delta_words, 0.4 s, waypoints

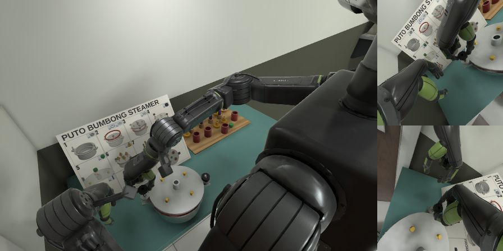R -173 513 343, 0 100 0, -98 0 -19, 13, tips 15 28 124, 15 66 125, 6 45 63, -10 42 57, -22 41 52. L -245 499 263, 0 100 0, 35 0 -94, 36, tips 15 -21 124, 24 -72 125, 7 -72 125, -10 -40 66, -21 -39 60. Base. Camera 1470, -4 62 78, 100 6 0

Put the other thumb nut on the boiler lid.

R down 6 near 2 cw 1 close 13t502513496i502487496m500500500r501500500l501499501 L right 0 close 1t500500500m500500500r500500500l500500500 B500501500
